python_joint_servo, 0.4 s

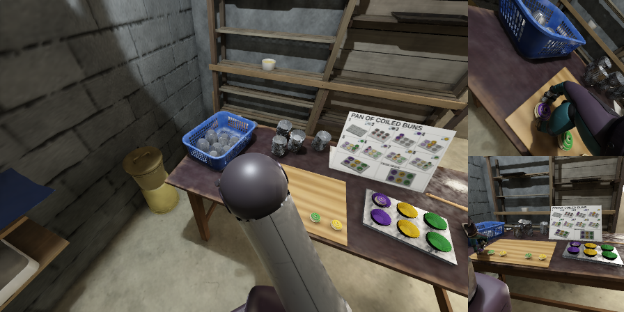R joints -61 45 -26 105 -11 0 41, 484 329 33, 0 0 -100, 95 30 0, 38, tips 15 21 125, 24 74 126, 6 74 126, -10 40 66, -22 39 59. Torso joints 706. Camera 18 186 744, 66 26 -70, 36 -93 0
arm.servo_j([-1.069, 0.778, -0.447, 1.836, -0.189, 0.001, 0.716])
arm.gripper.move(0.038)
arm.move_thumb(0.015, 0.021, 0.125)
arm.move_index(0.024, 0.074, 0.126)
arm.move_middle(0.006, 0.074, 0.126)
arm.move_ring(-0.010, 0.040, 0.066)
arm.move_little(-0.022, 0.039, 0.059)
torso.move(0.706)

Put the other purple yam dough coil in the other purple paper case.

arm.gripper.move(0.024)
arm.move_thumb(0.015, 0.024, 0.124)
arm.move_index(0.023, 0.072, 0.125)
arm.move_middle(0.006, 0.071, 0.125)
arm.move_ring(-0.010, 0.040, 0.063)
arm.move_little(-0.021, 0.039, 0.057)
